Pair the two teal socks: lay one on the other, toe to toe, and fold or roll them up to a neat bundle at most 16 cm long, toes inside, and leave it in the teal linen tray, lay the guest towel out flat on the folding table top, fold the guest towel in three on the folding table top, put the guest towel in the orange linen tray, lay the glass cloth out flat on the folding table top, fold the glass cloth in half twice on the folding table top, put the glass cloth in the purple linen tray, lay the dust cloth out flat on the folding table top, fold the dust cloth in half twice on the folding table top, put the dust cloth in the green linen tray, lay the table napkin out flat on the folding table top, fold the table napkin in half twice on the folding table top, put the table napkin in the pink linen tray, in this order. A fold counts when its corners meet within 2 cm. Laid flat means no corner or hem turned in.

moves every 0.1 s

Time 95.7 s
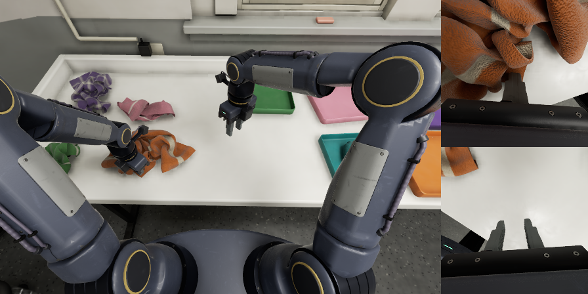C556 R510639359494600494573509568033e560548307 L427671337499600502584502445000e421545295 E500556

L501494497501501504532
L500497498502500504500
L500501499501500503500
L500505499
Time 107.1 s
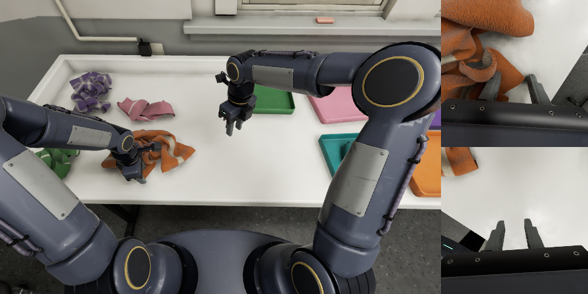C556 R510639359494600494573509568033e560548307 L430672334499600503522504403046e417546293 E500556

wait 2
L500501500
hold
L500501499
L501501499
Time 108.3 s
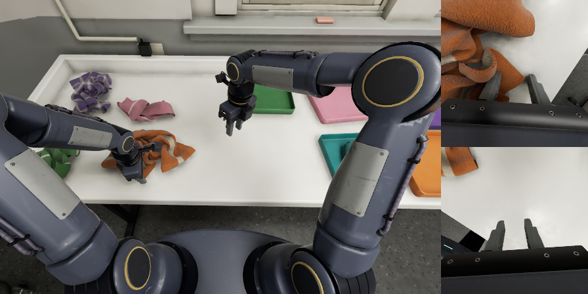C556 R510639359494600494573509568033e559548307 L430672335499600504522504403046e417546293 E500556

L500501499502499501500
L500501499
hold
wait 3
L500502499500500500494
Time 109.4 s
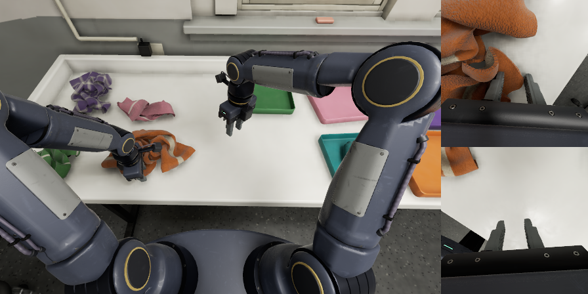C556 R510639359494600494573509568033e559548307 L430672335498600507522507403035e418546293 E500556

L499501502501500500500
L499501502502500500495
L499501502502500501500
L500501502502500501494
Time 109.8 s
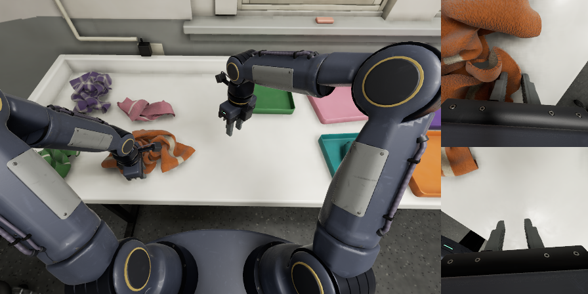C556 R510639359494600494573509568033e559548307 L429672337497599510522510403018e418546293 E500556

L500501503503500501500
L500501502503500501494
L499501503503500501500
L499501502503500500497
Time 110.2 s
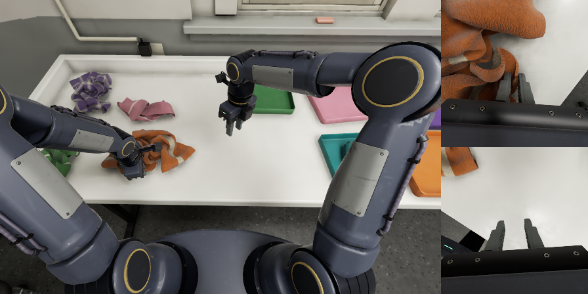C556 R510639359494600494573509568033e559548307 L429672338496599513522514403011e420545294 E500556

L500501502502500500500
L500501501500500500495
L500501501
L499501500500500500500
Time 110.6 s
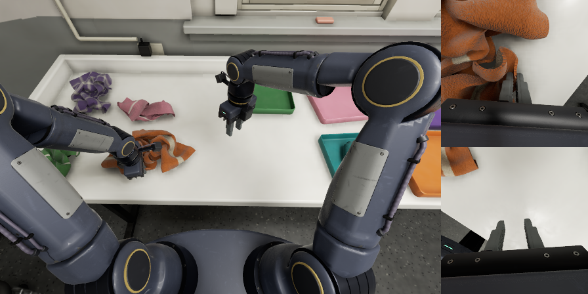C556 R510639359494600494573509568033e559548307 L429672339497599515522515404005e420545294 E500556

hold
hold
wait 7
L499492502498501500500
L499480504496503499500
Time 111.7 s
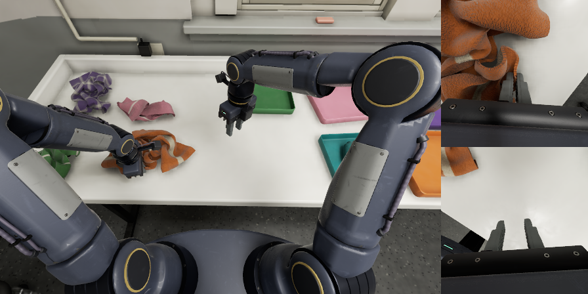C556 R510639359494600494573509568033e559548307 L428670340497599513521514403004e419545293 E500556

L499466505495504497500
L500456505496505494500
L501453505498506492500
L502453504499505491500
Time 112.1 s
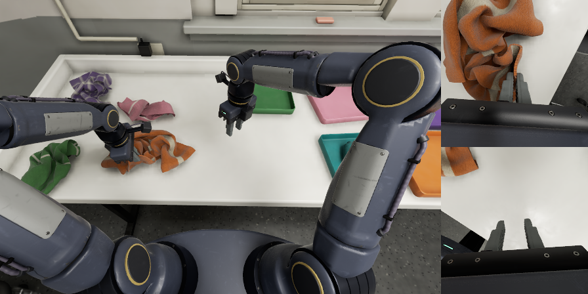C556 R510638359494600494573509568033e560548307 L428652342506599509515508401004e415542281 E500556

L503452503500505490500
L503451503500505489500
L504452503500505489500
L505454503500505490500
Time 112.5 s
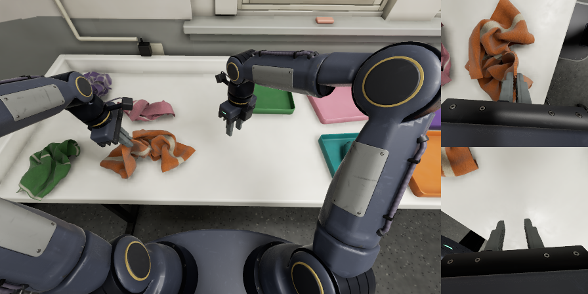C556 R510639359494600494573509568033e560548307 L429635344520598509510507401004e415539270 E500556

L505453503501505490500
L505454502501505490500
L505452501501505489500
L505453500500505489500
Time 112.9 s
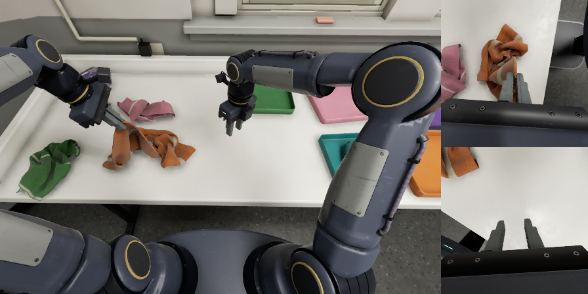C556 R510639359494600494573509568033e560548307 L431613345536593508504507400004e417537265 E500556

L506453500500503489500
L507454500501502490500
L508455500502501490500
L509455499502501489500
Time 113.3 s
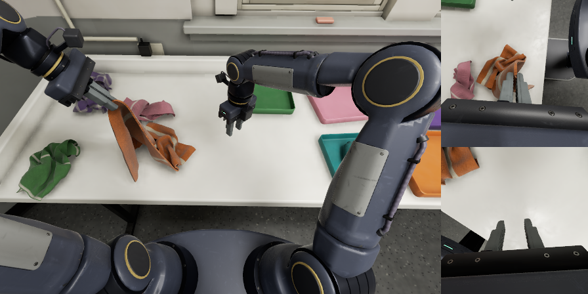C556 R510639359494600494573509568033e560548307 L434594345549586509502509400004e418537263 E500556

L511455499502500488500
L512455498502500489500
L514454498502500489500
L515454498502501489500
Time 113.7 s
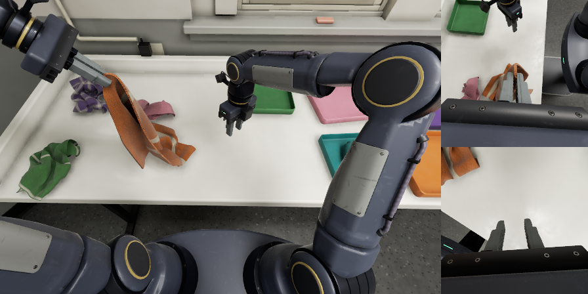C556 R510639359494600494573509568033e560548307 L438577345561579511504511401004e418537261 E500556

L516456497502501488500
L518455497502500488500
L520455497502500488500
L521456497502500489500
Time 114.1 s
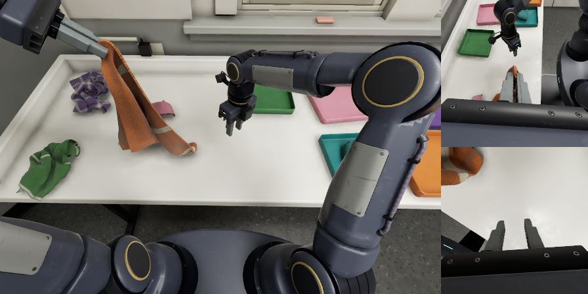C556 R510639359494600494573509568033e560548307 L446557344574566513506513401004e418536261 E500556

L521456496502500489500
L520457496502500489500
L517465495502500490500
L513475496501500493500
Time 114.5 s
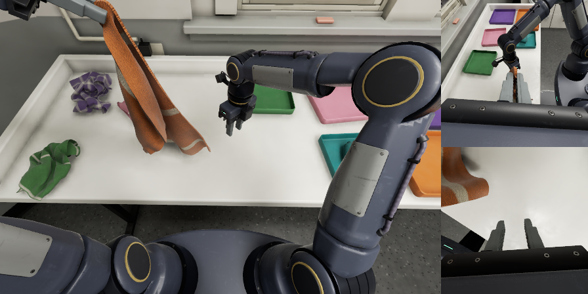C556 R510639359494600494573509568033e560548307 L453542343582555515508515401004e418536262 E500556

L507487497
L503495499
L501499499
hold
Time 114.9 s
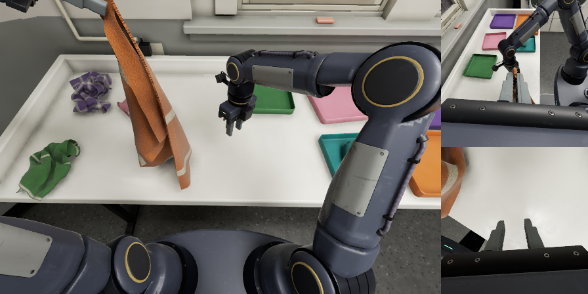C556 R510639359494600494573509568033e560548307 L454539343583554515508514401004e418536262 E500556

hold
hold
hold
hold
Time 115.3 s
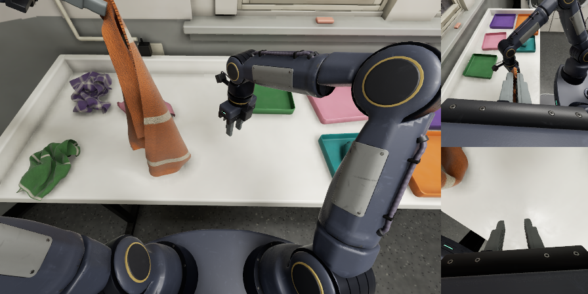C556 R510639359494600494573509568033e560548307 L454539343583554515508514401004e418536262 E500556

hold
hold
hold
hold
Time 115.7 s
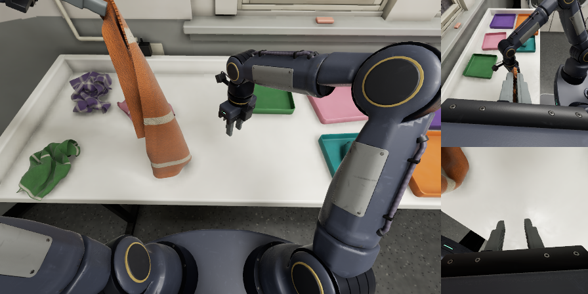C556 R510639359494600494573509568033e560548307 L454539343583554515508514401004e418536262 E500556

hold
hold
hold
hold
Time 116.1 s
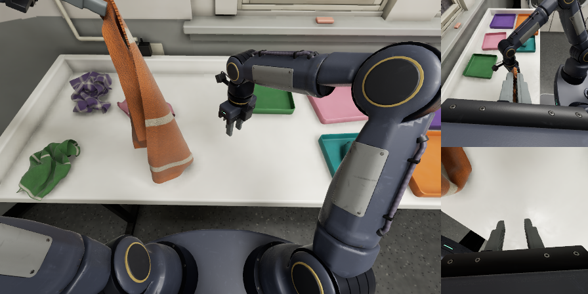C556 R510639359494600494573509568033e560548307 L454539343583554515508514401004e418536262 E500556

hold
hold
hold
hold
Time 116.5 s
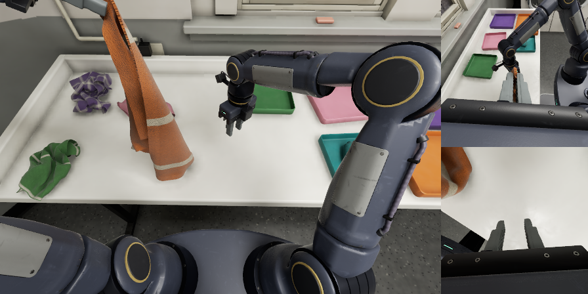C556 R510639359494600494573509568033e560548307 L454539343583554515508514401004e418536262 E500556

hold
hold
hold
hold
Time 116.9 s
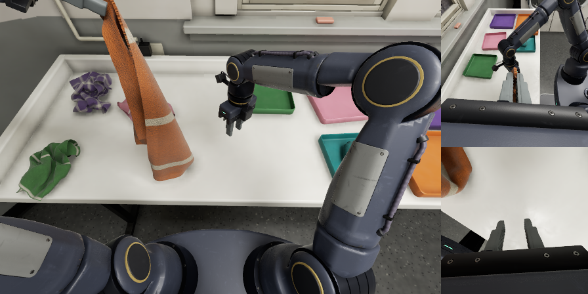C556 R510639359494600494573509568033e560548307 L454539343583554515508514401004e418536262 E500556

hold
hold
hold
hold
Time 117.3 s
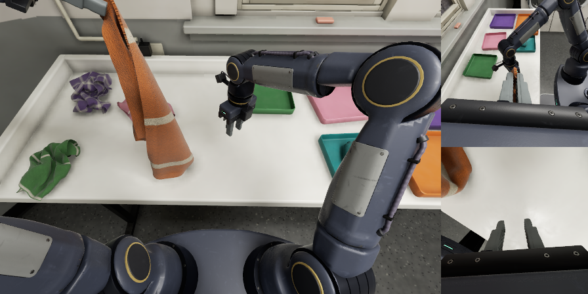C556 R510639359494600494573509568033e560548307 L454539343583554515508514401004e418536262 E500556

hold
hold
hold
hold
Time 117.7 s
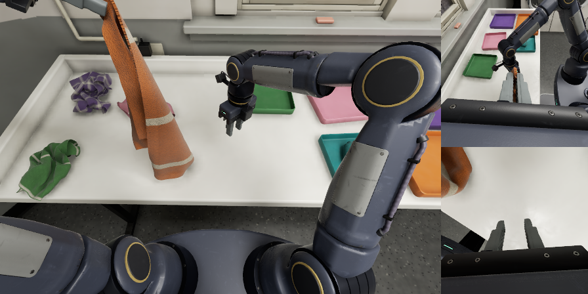C556 R510639359494600494573509568033e560548307 L454539343583554515508514401004e418536262 E500556

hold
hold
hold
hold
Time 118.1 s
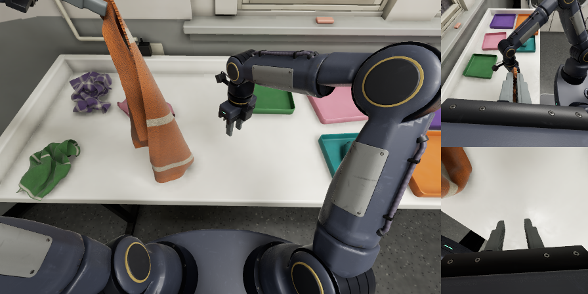C556 R510639359494600494573509568033e560548307 L454539343583554515508514401004e418536262 E500556

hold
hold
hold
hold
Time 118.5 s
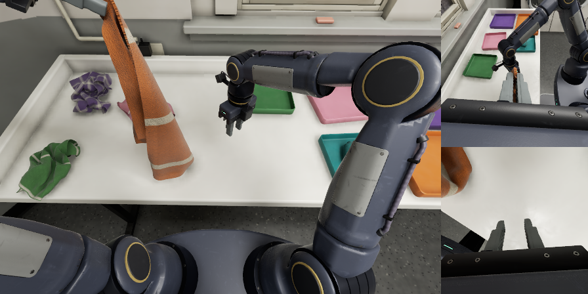C556 R510639359494600494573509568033e560548307 L454539343583554515508514401004e418536262 E500556

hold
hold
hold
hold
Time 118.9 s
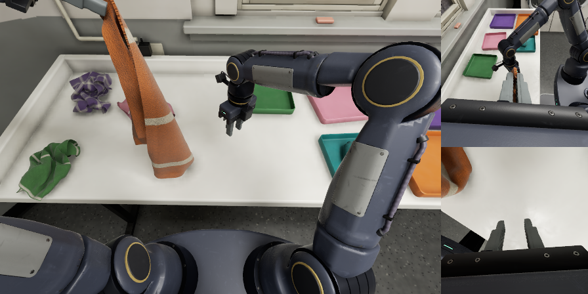C556 R510639359494600494573509568033e560548307 L454539343583554515508514401004e418536262 E500556

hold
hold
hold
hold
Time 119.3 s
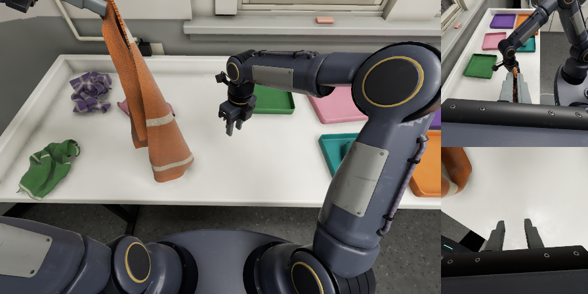C556 R510639359494600494573509568033e560548307 L454539343583554515508514401004e418536262 E500556

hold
R502499499 L501497499
R508499497500502502500 L502487500501497499500
R517498495501503503500 L503476501501494499500
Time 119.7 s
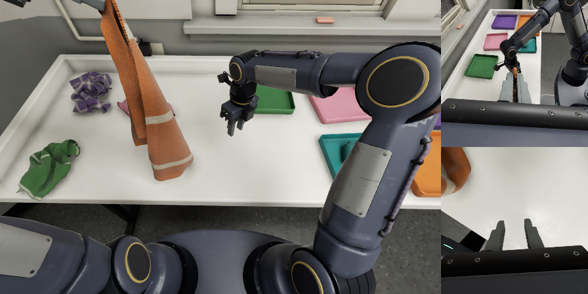C556 R512639358492600494574510566033e561548307 L455536343583553517511515402004e419536262 E500556

R525496492502505504500 L504466501500490500500
R528495491502507505500 L505465503500487500500
R527496491503507505500 L506474505501485499500
R523497491505505504505 L507487506502485498500
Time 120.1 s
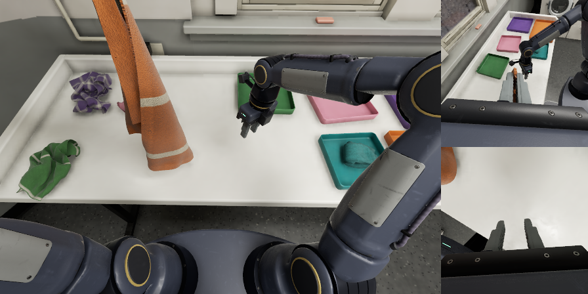C556 R522637355485599499579512561033e569544299 L456525345579553532529515405004e419536262 E500556

R518498491505504504500 L508494507502485498500
R517498491505504504504 L508495508502484499500
R516498492505504503500 L509496510501485499500
R515498492506504503500 L509497510501485498500
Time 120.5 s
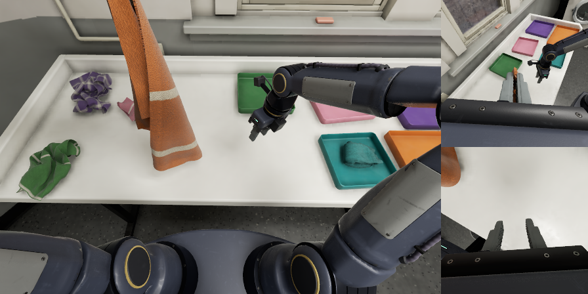C556 R529636352481598508582512557038e574541290 L460523350571550549548515414004e420535255 E500556

R514499492506504503500 L510497511502484498500
R512499491506504503500 L511497511502485498500
R511498492505504503505 L511497512502485498500
R510498493505504503503 L510498512501485498500
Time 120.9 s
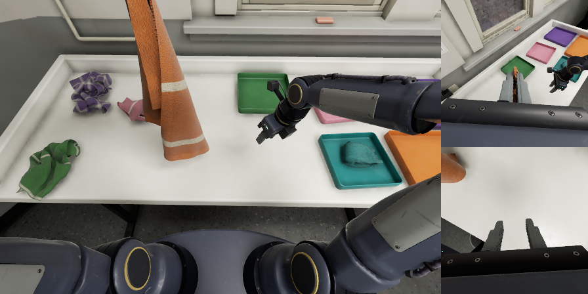C556 R534636350477596517584511553037e577539281 L464523355560548564566516427004e421535251 E500556

R508499493505504503500 L510499510502485499500
R507499494506504503500 L510499509502484499500
R506499495506504503500 L510499508502485499500
R505499496505503503500 L510499508501485499500
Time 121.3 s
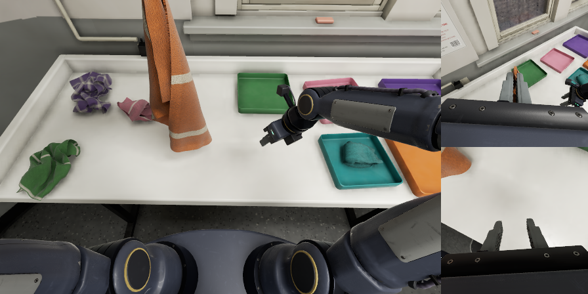C556 R537636348474593526587511549041e579538274 L468523360545545577581516443004e421535250 E500556

R504500497504503502500 L509499508501485499500
R503500498504502501503 L508499507502485500500
R503499498504502500500 L508499507502484500500
R503499497504502500500 L508499507502484500500
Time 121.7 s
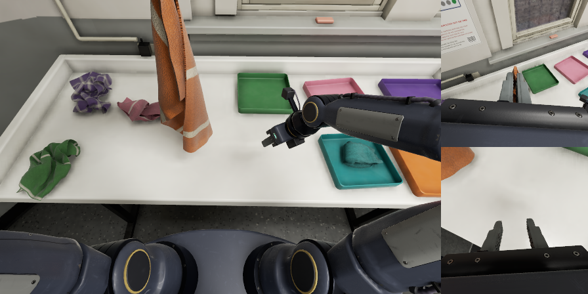C556 R538636347474591532588509547041e579537271 L472523363528544586591517462004e420535254 E500556

R503500497504502500500 L507499507502485500500
R503500497503502500503 L507499507502485500500
R503500498503502501500 L507499506502485500500
R502500498504502501500 L507499506502484500500
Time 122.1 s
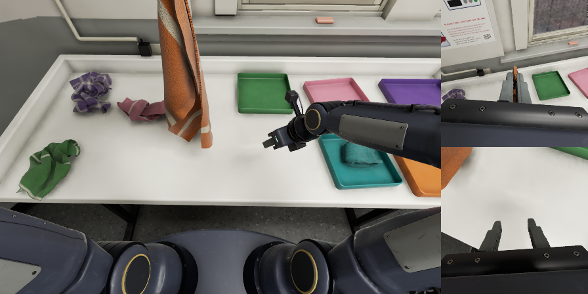C556 R539636346474589536589508545045e579536268 L475523366512542590596517480004e421536264 E500556

R502500498504502500500 L507498506502484500500
R502499498504501500500 L507498507502484500500
R502500497504501500505 L507499507502485501500
R502500497504502501500 L507500506502485501500
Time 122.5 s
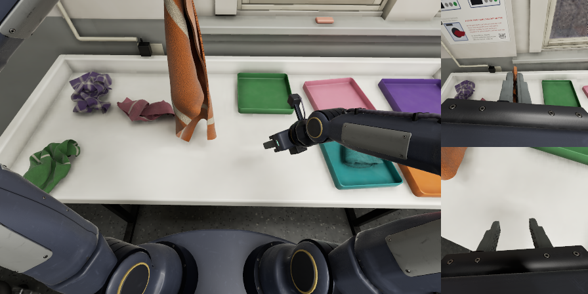C556 R540637346474587543590505543050e579536265 L478523370489540591598518504004e426536277 E500556

R501500497504502501497 L507500506502484501500
R502500499504502500500 L507499506502484500500
R502500499504502500500 L507499506502485500500
R501500498504502500500 L507500505502485500500
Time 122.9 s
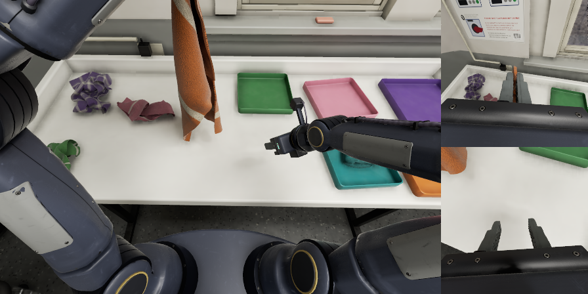C556 R541637346475584548591504541047e579536263 L481523373471538588596518523004e438537287 E500556

R501500498503502500500 L507500504502485501500e533507522
R501501498503502500500 L507500504502485501500
R501501499504502501500 L506500505501485500500
R500501498504502501503 L506500504502484500500
